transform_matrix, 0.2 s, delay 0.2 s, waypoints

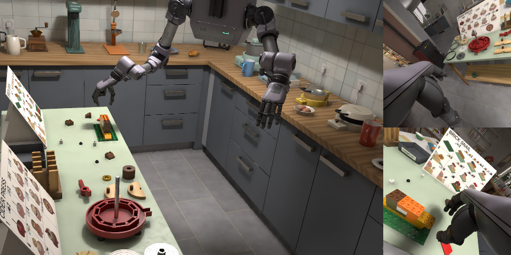R 380 -439 967, 0 0 -100, 69 -72 0, 48, tips 15 15 125, 23 79 125, 5 78 126, -11 40 66, -27 38 60. L 593 425 1179, 0 0 -100, -100 0 0, 96, tips 15 12 123, 26 -105 124, 5 -106 125, -16 -106 122, -40 -102 103. Base. Camera 2009 699 1730, -85 -34 -40, -41 91 10
right matrix: 0.724 0.690 0.002 0.380 0.690 -0.724 0.002 -0.439 0.003 -0.001 -1.000 0.967; gripper: 0.048; thumb: 0.015 0.015 0.125; index: 0.023 0.079 0.125; middle: 0.005 0.078 0.126; ring: -0.011 0.040 0.066; little: -0.027 0.038 0.060
left matrix: 0.000 -1.000 0.000 0.593 -1.000 0.000 0.000 0.425 0.000 0.000 -1.000 1.179; gripper: 0.096; thumb: 0.015 0.012 0.123; index: 0.026 -0.105 0.124; middle: 0.005 -0.106 0.125; ring: -0.016 -0.106 0.122; little: -0.040 -0.102 0.103
base: 0.000 0.000 0.000

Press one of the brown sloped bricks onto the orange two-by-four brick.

right matrix: 0.495 0.869 0.000 0.370 0.869 -0.495 -0.002 -0.472 -0.002 0.001 -1.000 0.967; thumb: 0.015 0.014 0.124; index: 0.023 0.078 0.125; little: -0.027 0.038 0.058
left matrix: 0.000 -1.000 0.000 0.593 -1.000 0.000 0.001 0.425 -0.001 0.000 -1.000 1.179
base: 0.000 0.000 -0.001
